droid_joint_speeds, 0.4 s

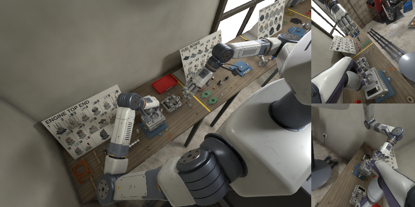R joints 68 61 -77 132 94 -59 -26, 357 -117 301, 0 0 -100, -2 100 0, 96, tips 14 -28 114, 21 121 115, 4 122 115, -13 123 112, -28 118 91. L joints 28 42 -33 117 78 -83 -38, 419 132 241, 0 0 -100, -4 100 0, 0, tips 15 -36 125, 16 -58 126, 7 -44 68, -10 -41 60, -21 -40 55. Torso joints 868. Base. Camera 88 344 950, 44 -31 -84, -58 -82 0

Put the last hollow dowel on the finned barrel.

[0.00, 0.00, 0.00, 0.00, 0.00, 0.00, 0.00, 0.00, 0.000, 0.000, 0.000, 0.000, 0.000, 0.000, 0.000, 0.000, 0.000, 0.000, 0.000, 0.000, 0.000, 0.000, 0.000, -0.02, 0.01, 0.00, -0.01, -0.01, 0.02, -0.02, 1.00, 0.000, 0.000, 0.000, 0.000, 0.000, 0.000, 0.000, 0.000, 0.000, 0.000, 0.000, 0.000, 0.000, 0.000, 0.000, 0.000, 0.000, 0.000, 0.000]
